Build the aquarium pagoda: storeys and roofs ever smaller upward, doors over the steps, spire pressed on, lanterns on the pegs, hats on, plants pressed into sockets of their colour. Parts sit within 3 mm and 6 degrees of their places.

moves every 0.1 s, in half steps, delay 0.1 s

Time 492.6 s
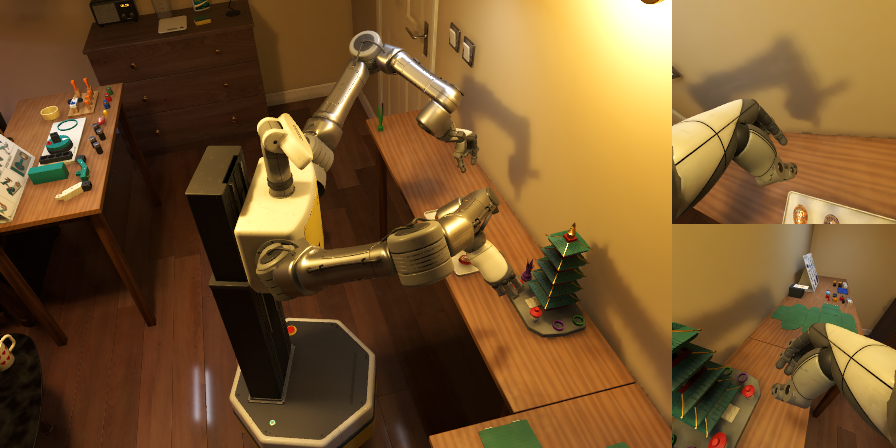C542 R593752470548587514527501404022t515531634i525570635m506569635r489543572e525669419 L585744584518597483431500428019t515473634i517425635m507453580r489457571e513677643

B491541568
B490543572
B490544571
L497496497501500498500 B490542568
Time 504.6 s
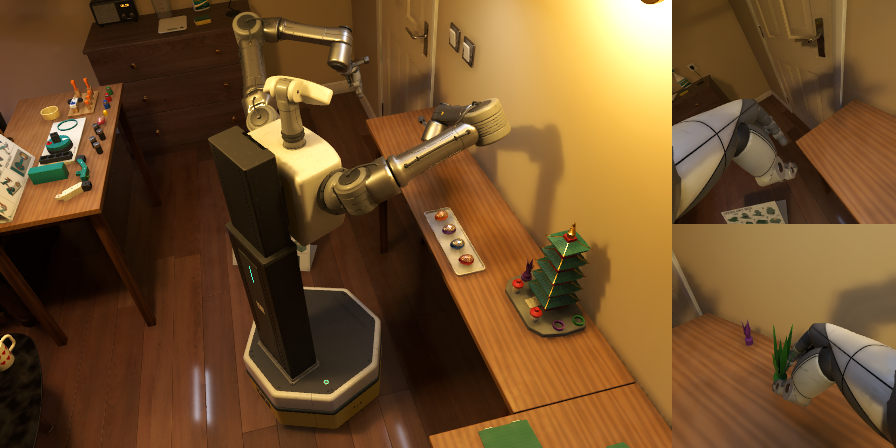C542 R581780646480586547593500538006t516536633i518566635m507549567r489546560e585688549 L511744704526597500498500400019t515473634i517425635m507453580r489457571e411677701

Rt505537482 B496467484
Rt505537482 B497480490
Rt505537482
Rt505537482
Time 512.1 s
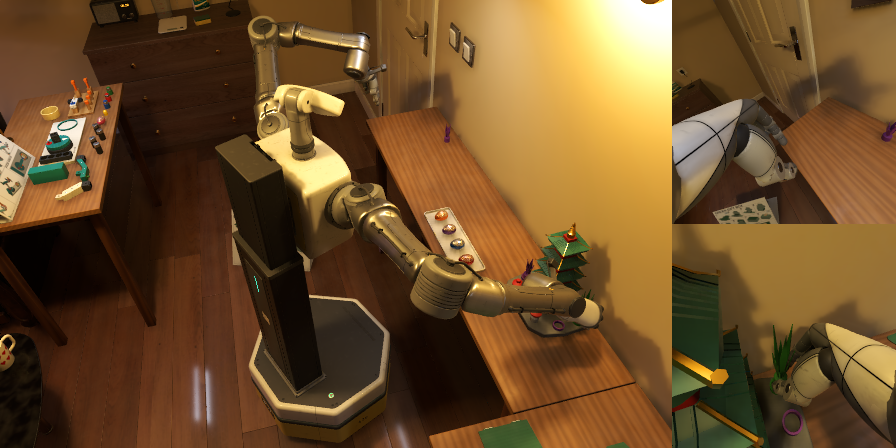C542 R641786463523587544588500453006t516536633i517567635m507549567r489546560e537701422 L523745691526597499494500400019t515473634i517425635m507453580r489457571e427677690

R499514502t506537482
R497514501t506537482
R497510501t506537482
R496510498t506537482e514492508
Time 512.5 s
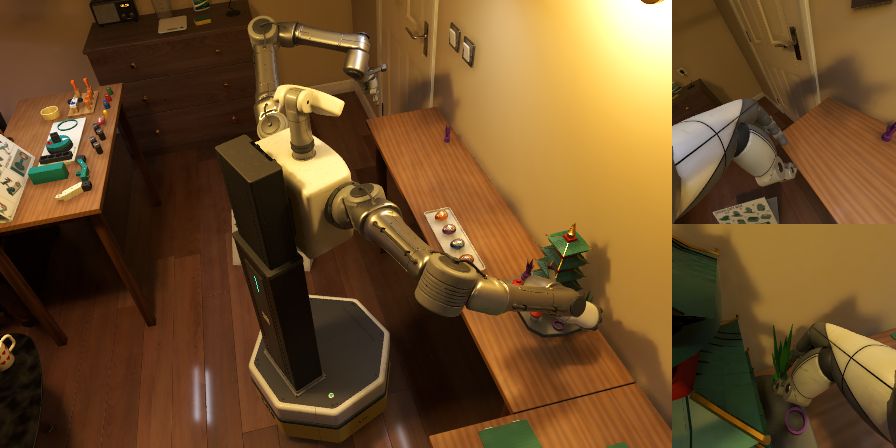C542 R642789463523587544588500453006t516536633i517567635m507549567r489546560e540700423 L523745691526597499494500400019t515473634i517425635m507453580r489457571e427677690

R496514498t506537482e518490510
R496516498t506537482e518494510
R497520497t506537482e518496510
R497522497t505537482
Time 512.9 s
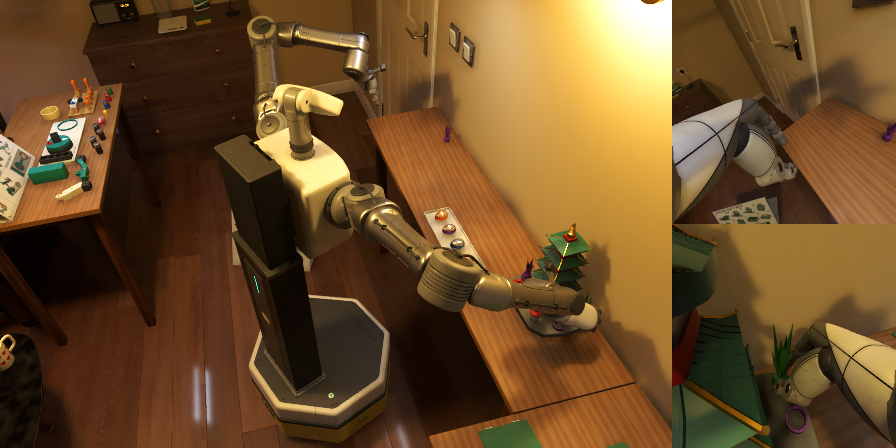C542 R641790463524587544588499453005t516536633i517567635m507549567r489546560e542699425 L522745691526597499494500400019t515473634i517425635m507453580r489457571e427676690

Rt504537482
R499512497t504537482
R498500499t504536482
R498498499t504537482
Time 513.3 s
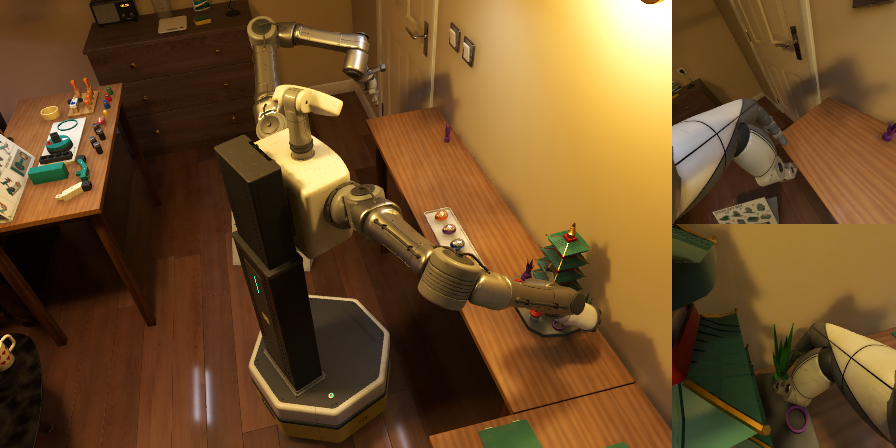C542 R642790463524587544588499453005t516536633i517567635m507549567r489546560e542698425 L522745691526597499494500400019t515473634i517425635m507453580r489457571e427677690

Rt505537482i508463481
Rt505537482
Rt505537482
Rt503532486i506468485
Rt501514495i502486495
Rt500499500i499500500
Ri500501500
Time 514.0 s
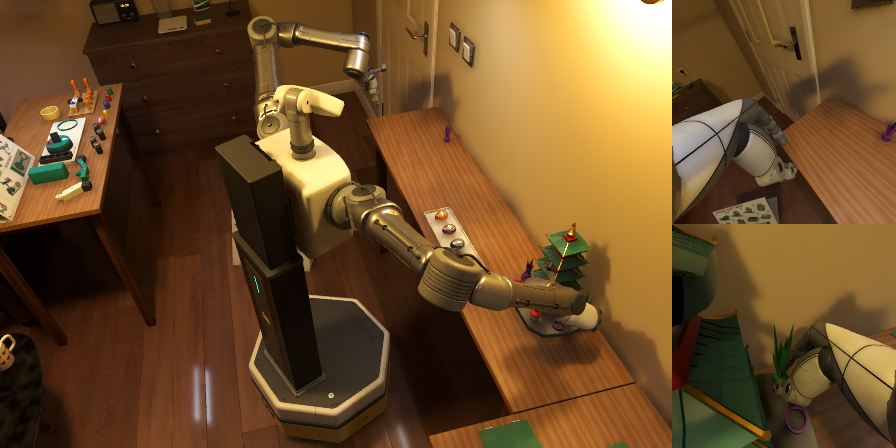C542 R642790463523587544588500453006t516536633i517567635m507549567r489546560e542698425 L523745691526597499494500400019t515473634i517425635m507453580r489457571e426677690

hold
Rt500500499i500500499
Rt500499500i500501500
Rt499493500i500506500m500500502r500499502
Rt499492501i500507501m500500504r500499506
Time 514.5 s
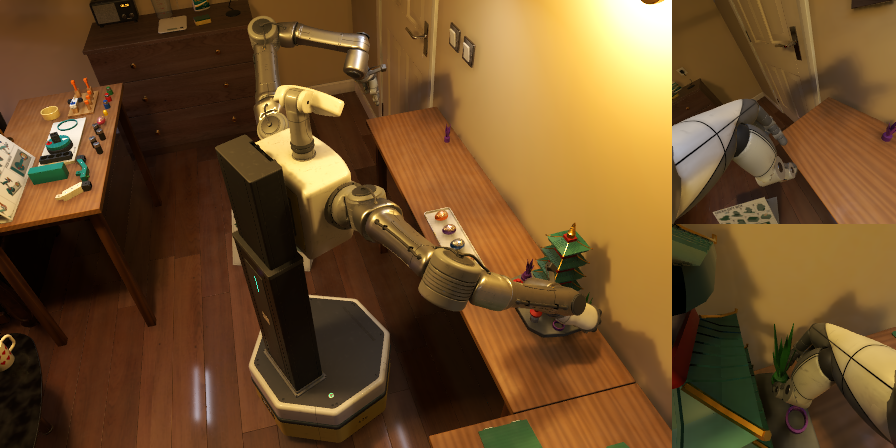C542 R642790463523587543588500453010t516533633i517570635m507549567r489546560e542698425 L523745691526597499494500400019t515473634i517425635m507453580r489457571e426677690

Rt499495501m500499506r500497507
R498496499i500501500m500500506r500498507
R491486490i500498500m500500506r500499505
R483472478m500499505
